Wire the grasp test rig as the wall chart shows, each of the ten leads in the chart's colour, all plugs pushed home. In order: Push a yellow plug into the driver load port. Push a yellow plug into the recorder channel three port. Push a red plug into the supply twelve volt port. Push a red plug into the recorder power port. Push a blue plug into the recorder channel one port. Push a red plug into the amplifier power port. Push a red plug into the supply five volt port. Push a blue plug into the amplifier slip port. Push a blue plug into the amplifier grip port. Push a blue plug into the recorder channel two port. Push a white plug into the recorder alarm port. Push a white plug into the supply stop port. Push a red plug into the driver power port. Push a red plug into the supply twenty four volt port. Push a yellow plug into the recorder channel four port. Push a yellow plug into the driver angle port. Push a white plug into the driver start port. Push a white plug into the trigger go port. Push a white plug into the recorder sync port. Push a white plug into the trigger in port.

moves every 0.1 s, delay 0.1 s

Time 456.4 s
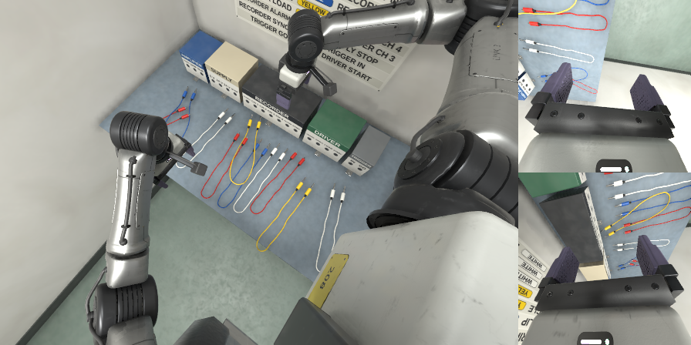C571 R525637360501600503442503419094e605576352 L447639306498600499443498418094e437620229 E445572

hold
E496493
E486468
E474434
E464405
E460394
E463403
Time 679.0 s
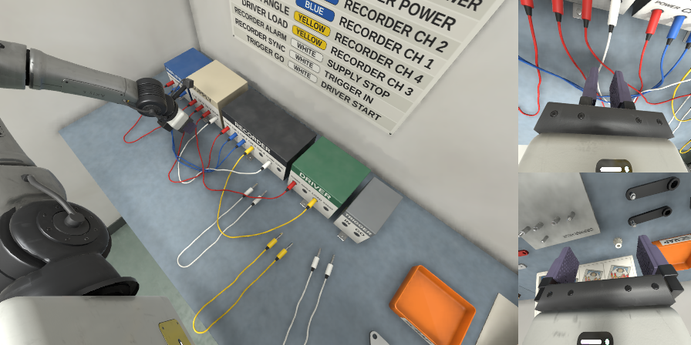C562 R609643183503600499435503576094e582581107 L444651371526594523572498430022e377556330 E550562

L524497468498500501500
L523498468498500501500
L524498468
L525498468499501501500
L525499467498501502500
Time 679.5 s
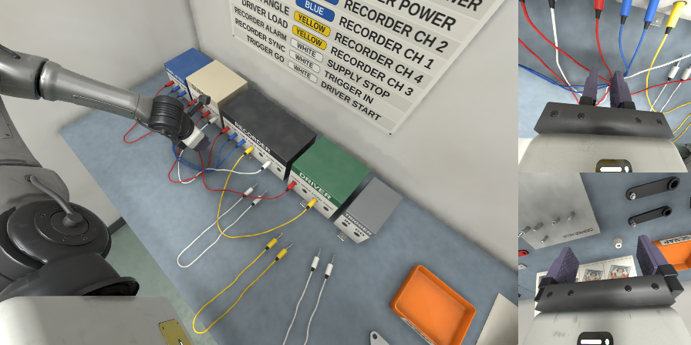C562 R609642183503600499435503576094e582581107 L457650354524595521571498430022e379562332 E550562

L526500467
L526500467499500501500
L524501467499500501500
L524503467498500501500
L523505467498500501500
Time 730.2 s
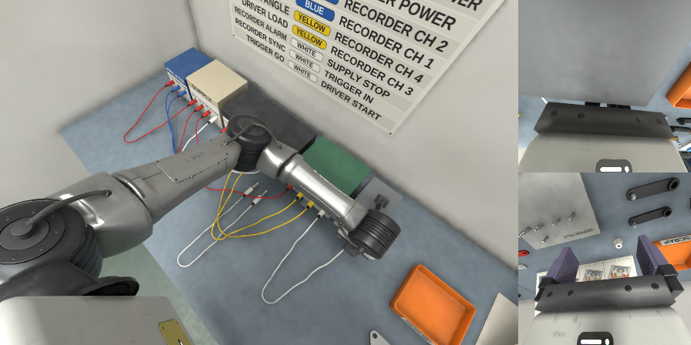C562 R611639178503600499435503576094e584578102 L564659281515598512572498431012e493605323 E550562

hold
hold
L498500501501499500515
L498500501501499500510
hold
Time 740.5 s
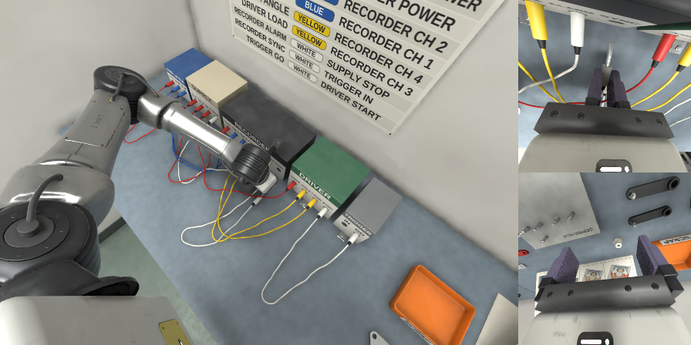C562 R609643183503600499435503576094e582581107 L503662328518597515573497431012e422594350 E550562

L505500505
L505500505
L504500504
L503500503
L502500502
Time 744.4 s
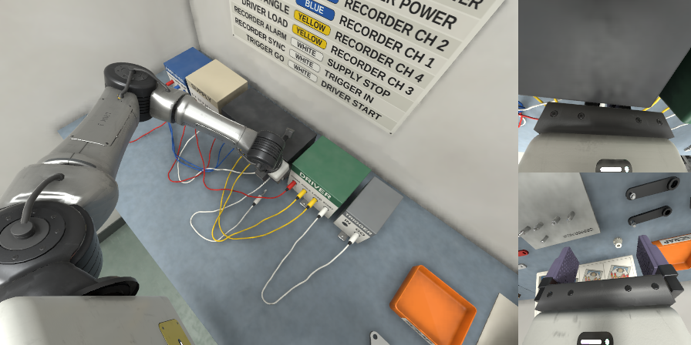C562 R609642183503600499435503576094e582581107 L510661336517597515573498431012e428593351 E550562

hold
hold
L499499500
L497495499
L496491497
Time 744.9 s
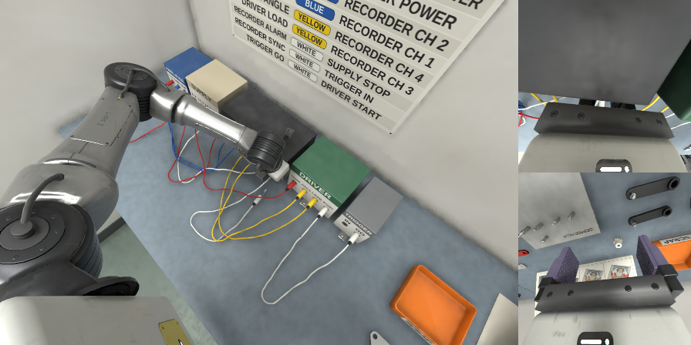C562 R609642183503600499435503576094e582581107 L510660336517597515573498431022e428592351 E550562

L495488495
L494488494
L493489493
L491491491500500500500
L488492487
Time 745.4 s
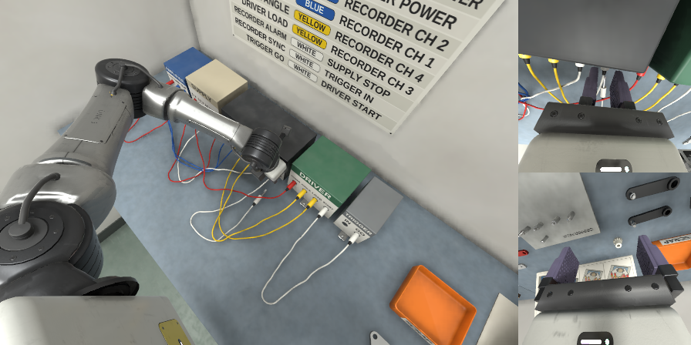C562 R609642183503600499435503576094e582581107 L507654333518597515573498431022e424590351 E550562

L485493483
L482495480
L480499477500499500500e491498498
L481504475499497501500
L484507474499495501500
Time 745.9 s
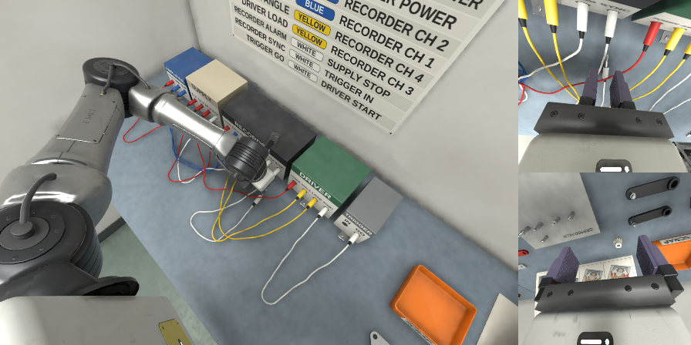C562 R609642183503600499435503576094e582580107 L498652322518597516574498432022e419590350 E550562

L486510473498494501500
L488510477498494501500
L491508483499495501500
L494507490
L497509495
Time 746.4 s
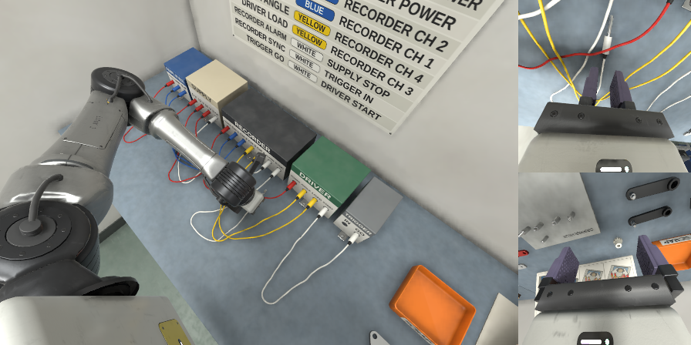C562 R609642183503600499435503576094e582581107 L491657310514598515580497440022e420596349 E550562

L499510498
L500509499
L501507499
hold
hold
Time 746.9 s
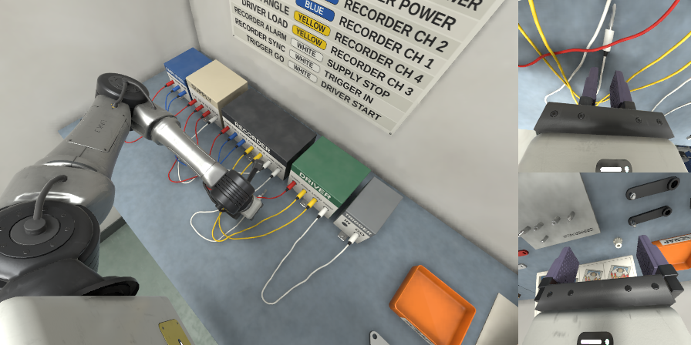C562 R609642183503600499435503576094e582581107 L491662309514598515580497440022e421598348 E550562

hold
L500504501
L500508501
L500510501
L500511502
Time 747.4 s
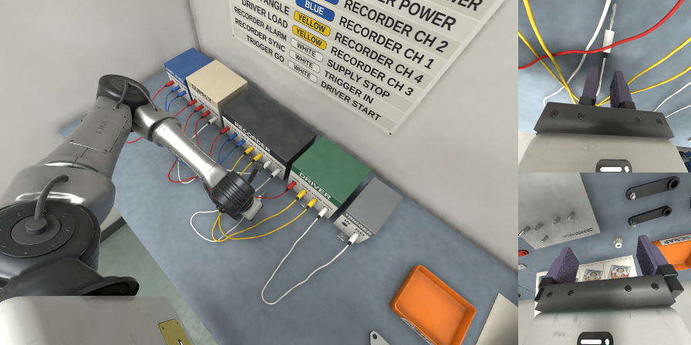C562 R609642183503600499435503576094e582581107 L491664309514598515580497440022e421599348 E550562

L500512502e502502500
L500513501
L501511502
L502509503
L503506504
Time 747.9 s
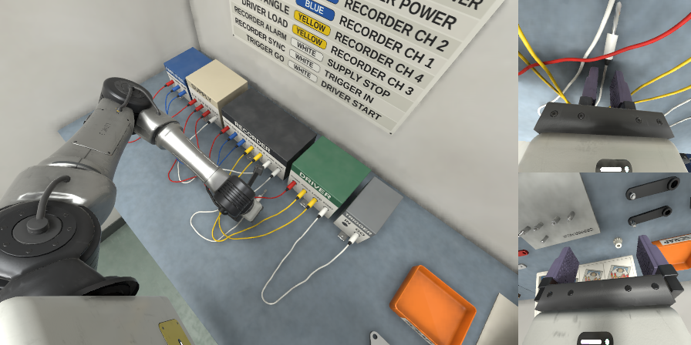C562 R609642183503600499435503576094e582581107 L491670310514598515580497440022e422601347 E550562

L503503505
L505501506
L506501506
L506501506
L505500507
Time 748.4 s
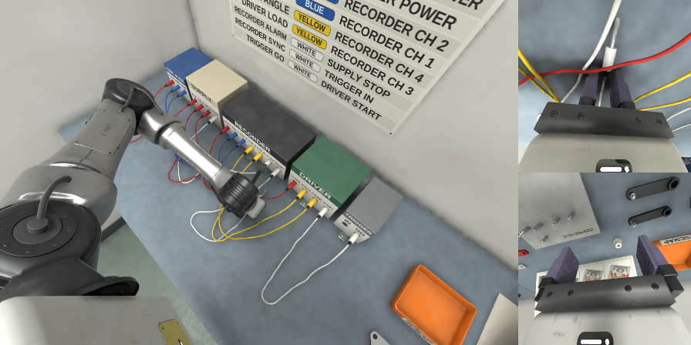C562 R609642183503600499435503576094e582581107 L494672313514598515580497440022e423601347 E550562

L505500507
L505500507
L505501506
L505501506
hold
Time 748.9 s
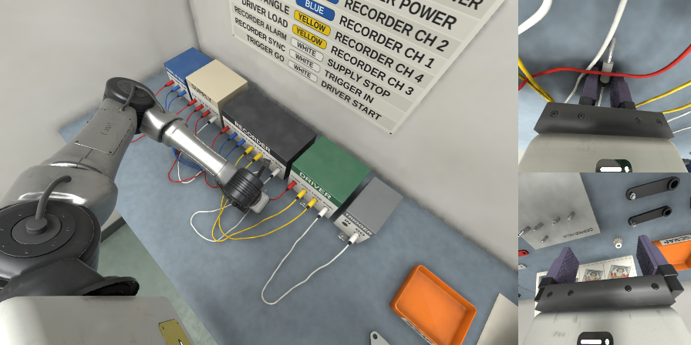C562 R609642183503600499435503576094e582581107 L496672317514598515580497440022e424600348 E550562

hold
hold
L500501500
L500501500500500500478
L500501500
hold
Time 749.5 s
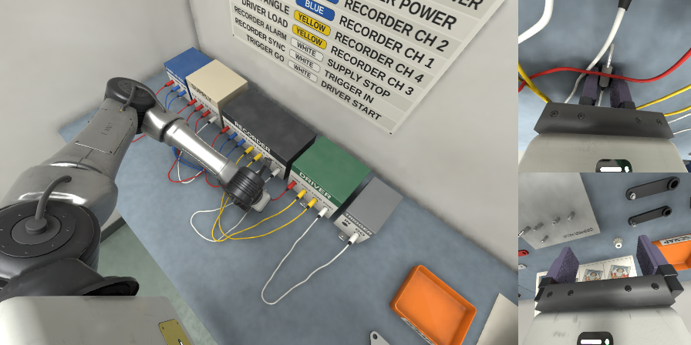C562 R609642183503600499435503576094e582581107 L497672318514598515580497440022e424600348 E550562

hold
hold
hold
hold
hold
L498499497
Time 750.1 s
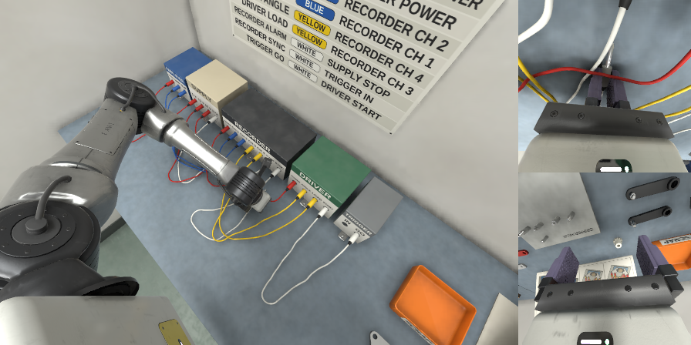C562 R609642183503600499435503576094e582581107 L497672318514598515580497440012e424600348 E550562

L496498493500501500500
L494498489500502500500
L493498486500502501500
L492497485500502501500e500499500
L492497485500502500500
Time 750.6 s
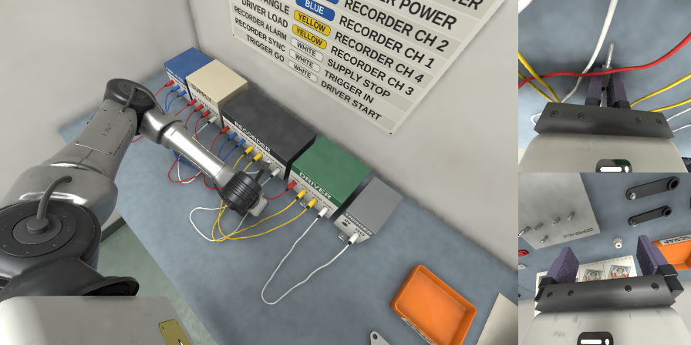C562 R609642183503600499435503576094e582581107 L494671312514598514578498438012e423601347 E550562

L493496487500503500500
L494494488
L497489490499502500500
L500486491499502500500
L501484493500502500500
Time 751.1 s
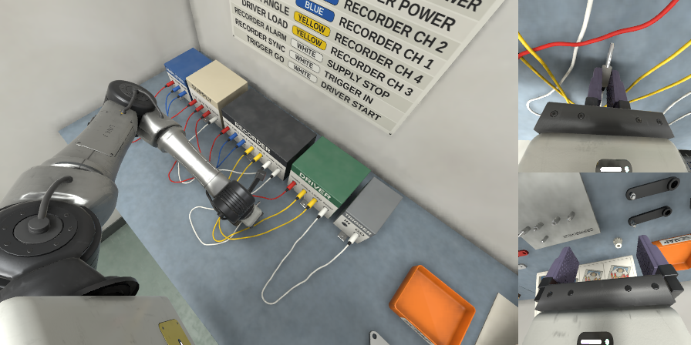C562 R609643183503600499435503576094e582581107 L491668306515598513576497435012e423601347 E550562

L503484494500502500500
L505484495500502500500
L507484494500502500500
L509487492500502500500
L513490489e522502502
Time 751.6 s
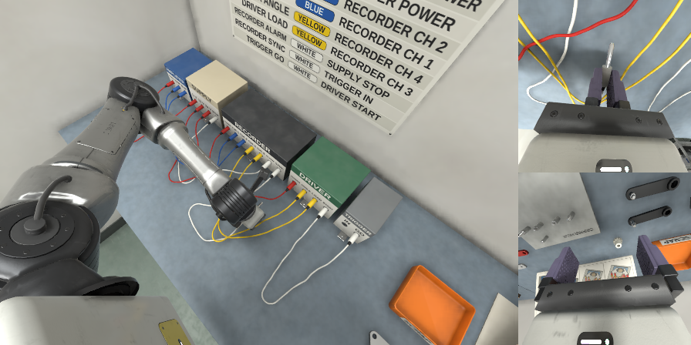C562 R609643183503600499435503576094e582581107 L494659302515598513573497432012e428601348 E550562

L518492487
L522494487
L524494486
L523494485
L523494485
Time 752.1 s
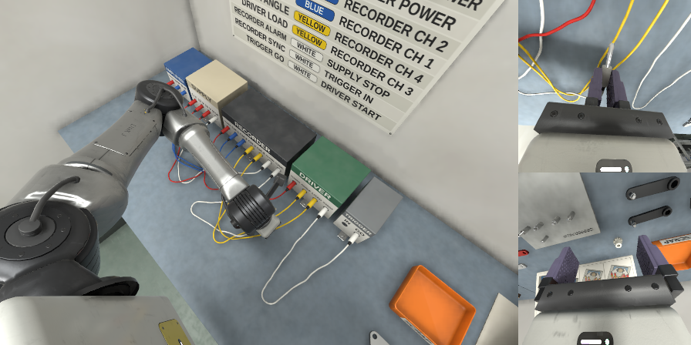C562 R609642183503600498435503576094e582581107 L505654295516598513573497431012e445604348 E550562

L523495486e533503494
L522497487
L521499488
L520501488
L520503488
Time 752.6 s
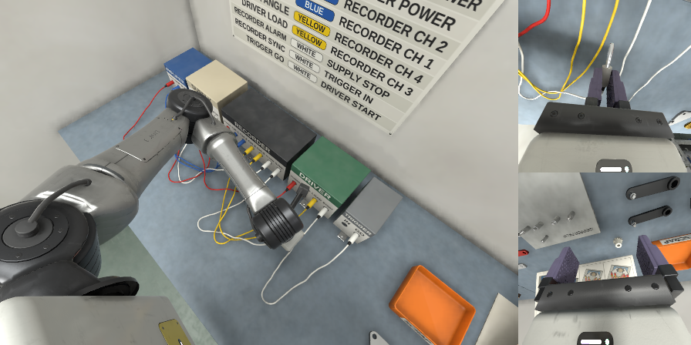C562 R609642183503600499435503576094e582581107 L517653288515598513573497431012e461607344 E550562

L520505488
L520505489
L520505489
L521504489
L521504489
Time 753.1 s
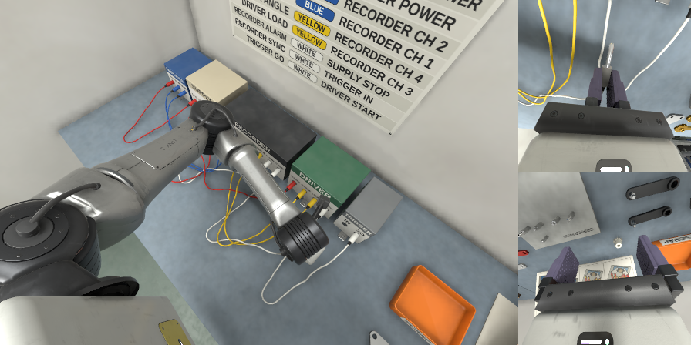C562 R609642183503600499435503576094e582581107 L528656282515598513573498431012e473610338 E550562

L520505490
L519506492e517501491
L519508496
L517509502
L513509506
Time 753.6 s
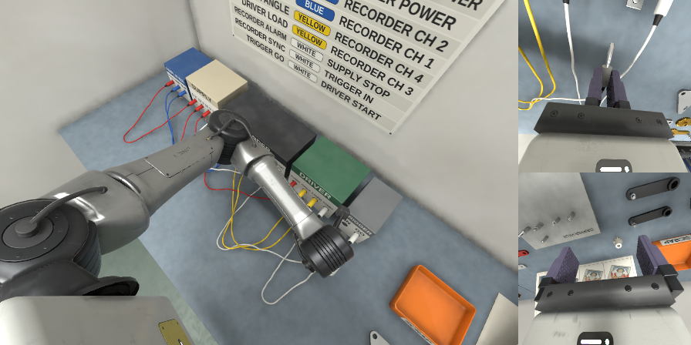C562 R609642183503600499435503576094e582581107 L539659278515598513573497431012e481612333 E550562

L509506507
L507503506
L507501506
L507501505
L506500505
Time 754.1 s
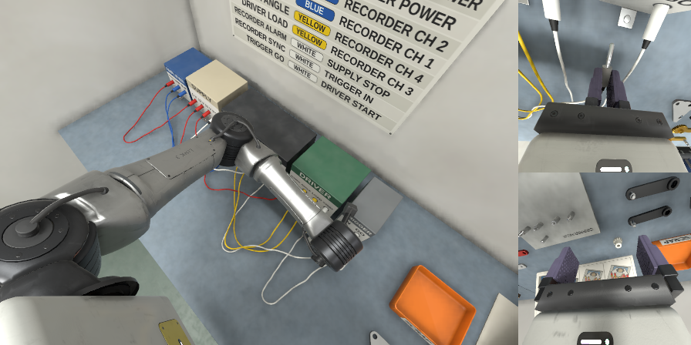C562 R609642183503600499435503576094e582581107 L544661281515598513573497431012e481611333 E550562

L505500505
hold
hold
hold
L500500501
hold
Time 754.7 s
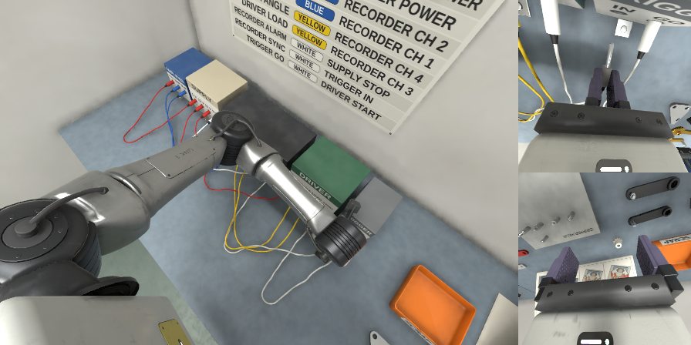C562 R609642183503600499435503576094e582581107 L545662283516598513573497431012e481611333 E550562

L501499501
L503499502
L505500505
L506500507501500501500
L506500507
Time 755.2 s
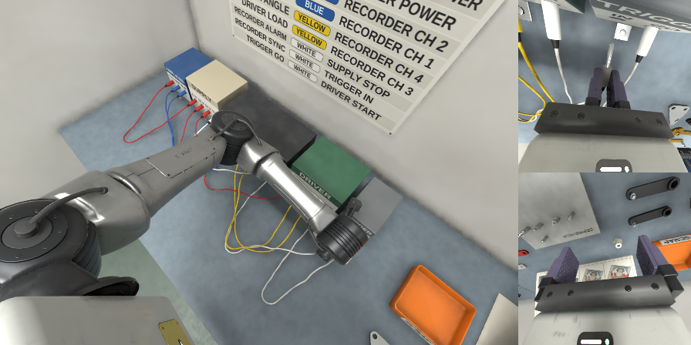C562 R609642183503600499435503576094e582581107 L547662285515598513573498431012e482610333 E550562

L506500506
L505500505
L504500504
L503500503
L502500502
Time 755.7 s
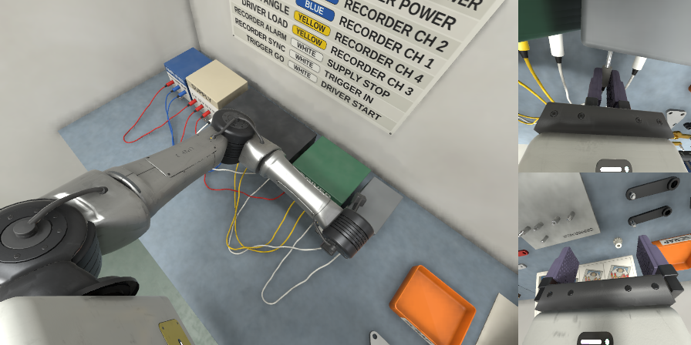C562 R609642183503600499435503576094e582581107 L550662288515598513573499431012e482609333 E550562

L502500502
L503500502
L503500502
L503500502
L502500502
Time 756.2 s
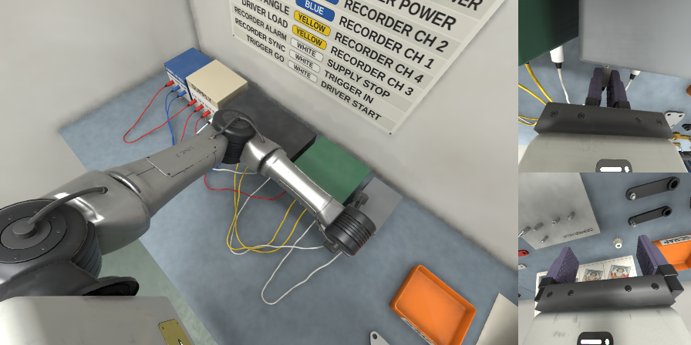C562 R609642183503600499435503576094e582581107 L551662289515598513572499431012e483609333 E550562

hold
hold
hold
L501500502
L503500503
L504499504
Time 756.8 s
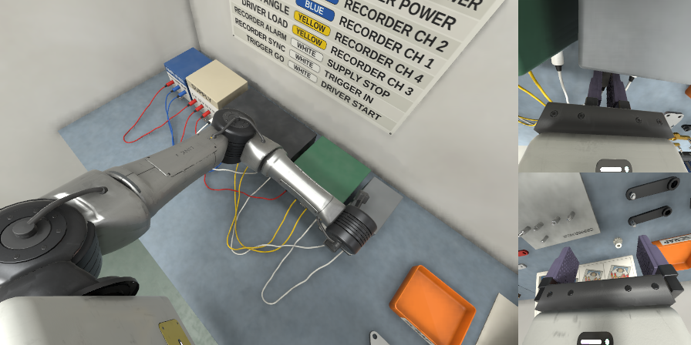C562 R609642183503600499435503576094e582581107 L552662289515598513572498431012e483609333 E550562

L504499504
L504500505
L505500506
L505499506
L505499505
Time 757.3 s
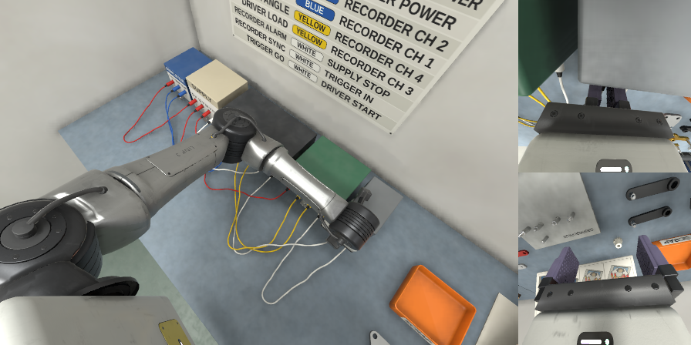C562 R609642183503600499435503576094e582581107 L553662291514598513572499431012e483608334 E550562

L506499506
L507499507
L507499508
L507499508
L507499508
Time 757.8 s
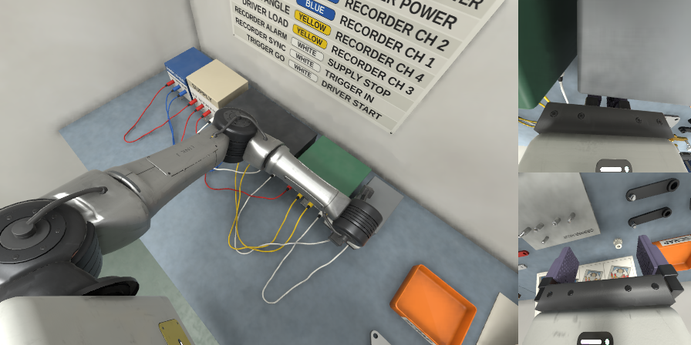C562 R611639178503600498435503576094e584578102 L556658287514598513572499431012e485605328 E550562

L507499508
hold
hold
L503499504
L502499502
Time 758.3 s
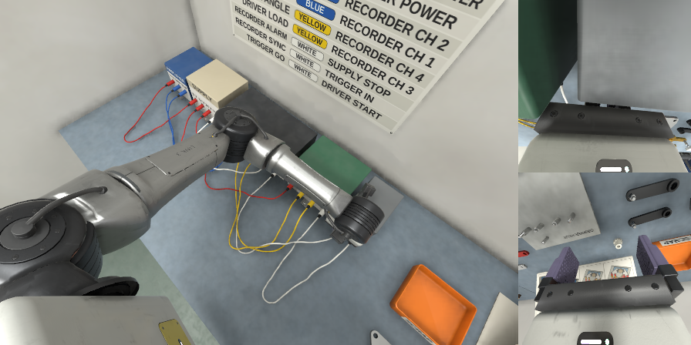C562 R611639178503600498435503576094e584578102 L557658288514598513572499431012e486605328 E550562

L501499501
L500499500
hold
hold
L500499500500500499514
L500499500500500499510
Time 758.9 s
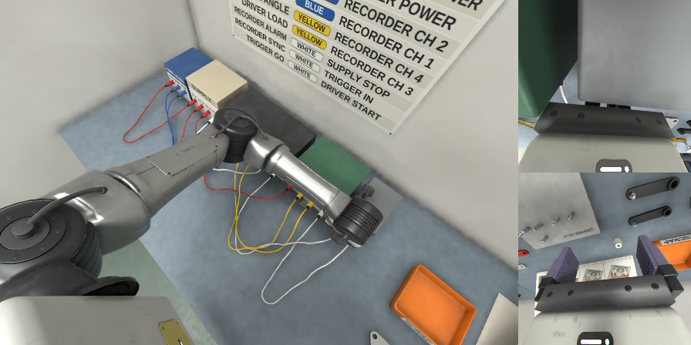C562 R609642183503600499435503576094e582581107 L555662293515598513572499431012e483608333 E550562

hold
hold
hold
hold
L499499500
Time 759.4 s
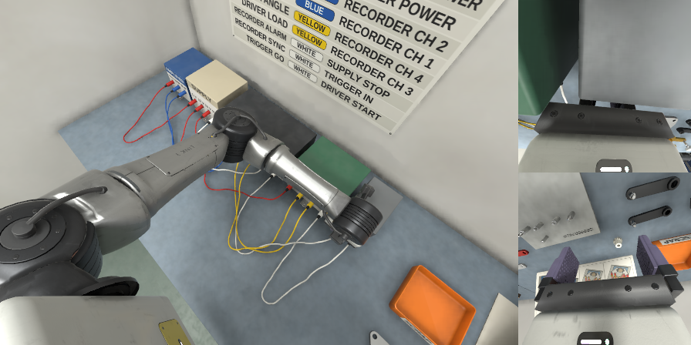C562 R609642183503600499435503576094e582581107 L555661293515598513572498431022e483608334 E550562

L498496498
L497493497
L496490496
L496488496
L495489496e501492503
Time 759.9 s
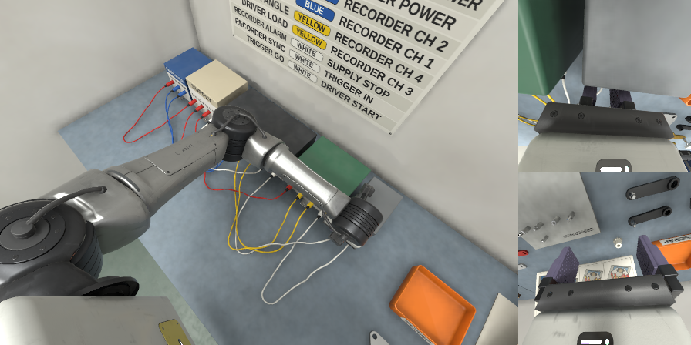C562 R609642183503600499435503576094e582581107 L554658292515598513572498431022e483607334 E550562

L493491495500500500503
L490492492
L486492489500500501506
L482492487
L478493486500500500514
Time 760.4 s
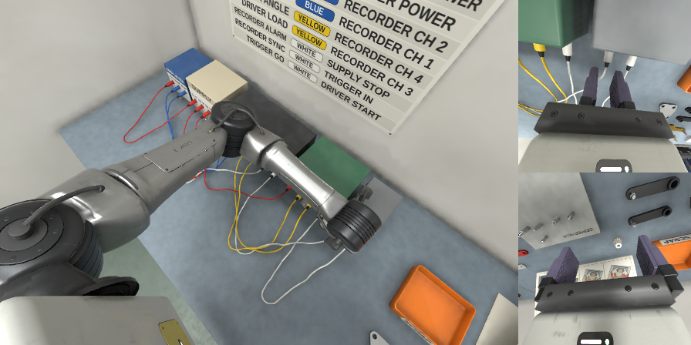C562 R609643183503600499435503576094e582581107 L548653287515598513572498431024e482605336 E550562

L475495487
L473496489500500500516
L469497493
L465499497500500501523
L464500498
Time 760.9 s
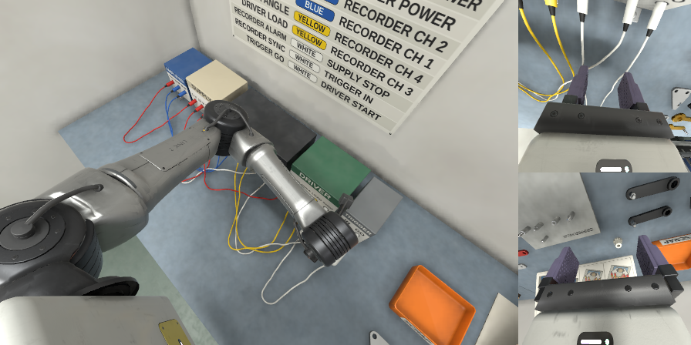C562 R610642183503600499435503576094e582581107 L533650282516598514572498431056e475607339 E550562

L464500498500500500520
L465499497
L468499498500500501513e482499507
L474499499
L479498499500500500504
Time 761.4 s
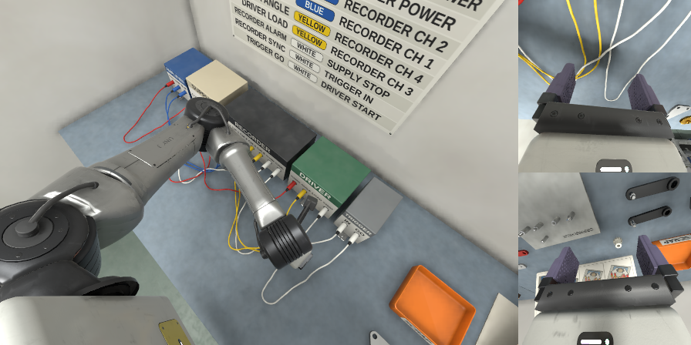C562 R609642183503600499435503576094e582581107 L514650281515598514572498431090e464608342 E550562

L485499498
L490499499
hold
L499500500
hold
